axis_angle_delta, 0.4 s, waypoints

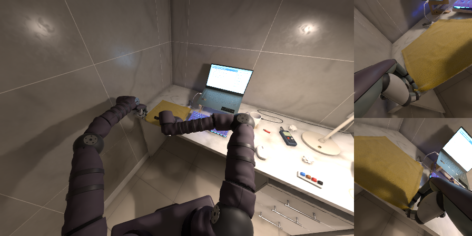R 628 -158 16, 3 -3 -100, 72 -69 4, 0, tips 15 33 141, 15 50 140, 6 35 80, -9 32 70, -22 32 62. L 828 51 16, 3 -3 -100, -72 69 -4, 0, tips 15 -32 141, 15 -49 141, 7 -35 80, -9 -32 70, -23 -32 62. Camera 53 -22 667, 72 -19 -67, -26 -97 0

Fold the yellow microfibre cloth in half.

right position: -0.5 0.4 3.7; rotation: 0.16 0.97 -0.19 0.3; thumb: 0.1 1.5 -0.5; index: 0.2 -1.3 -0.5; middle: 0.0 0.0 -0.5; ring: 0.0 0.0 -0.4; little: 0.0 0.0 -0.3
left position: -0.4 0.4 3.7; rotation: 0.69 0.71 -0.16 0.3; gripper: 0.0; thumb: 0.1 -1.6 -0.5; index: 0.2 1.3 -0.6; middle: 0.0 0.0 -0.4; ring: 0.0 0.0 -0.4; little: 0.0 -0.1 -0.3
